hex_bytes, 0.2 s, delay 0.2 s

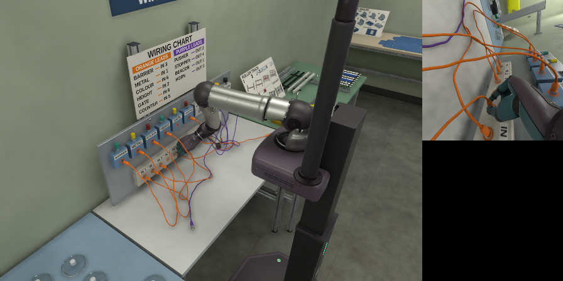R -160 973 1250, -55 79 27, -58 -12 -81, 1, tips 12 35 125, 16 58 126, 6 45 62, -10 43 56, -22 42 51. Base. Camera 1055, 0 58 82, 100 0 0

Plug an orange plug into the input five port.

7E67F482B800800800FFF800800800800800800800800800800800800800800800800800800
